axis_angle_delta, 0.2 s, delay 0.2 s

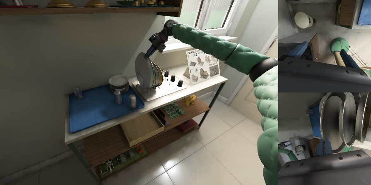R 829 -215 314, -5 68 -73, 28 -69 -66, 5. L 444 529 309, 0 0 -100, 0 -100 0, 110. Base. Camera 145 -16 571, 77 -17 -62, -21 -98 0

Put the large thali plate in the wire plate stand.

right position: 1.2 0.3 -1.4; rotation: 0.52 -0.66 -0.54 0.3; gripper: 0.0
left position: -0.1 0.0 0.0; rotation: 0.96 -0.25 -0.11 0.1
base: 0.0 0.0 0.0
